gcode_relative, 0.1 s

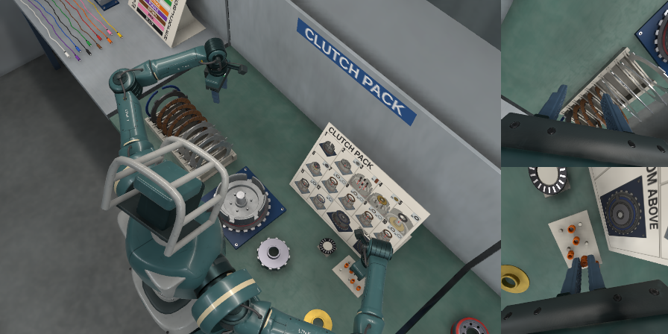R 470 -323 928, 0 0 -100, 100 -2 0, 12. L 438 429 1083, 0 0 -100, -83 -56 0, 58. Base. Camera -36 -442 2328, 27 40 -88, 82 -58 -1

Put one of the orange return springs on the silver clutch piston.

T1 G91 G1 X-7.5 Y19.7 Z5.3 A0.1 B-0.1 C0.4 S8.5
